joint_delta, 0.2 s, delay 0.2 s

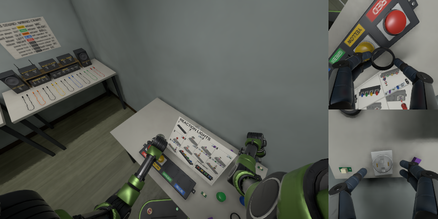R joints 46 23 57 -38 -79 -89, 398 -637 55, 3 4 -100, 64 76 5, 74, tips 0 -46 146, 12 45 147, -12 45 147. L joints -33 2 93 -22 -60 -145, 486 -1 101, 1 0 -100, 100 -5 1, 49, tips 0 32 144, 12 -34 146, -12 -34 146. Torso joints 785. Base. Camera 111 -7 968, 66 -4 -75, -6 -100 0

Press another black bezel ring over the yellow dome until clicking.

R500502497500501501501t500500500i500500500m500500500 L454435554460477578485t500481494i500518496m500519496 B500500500
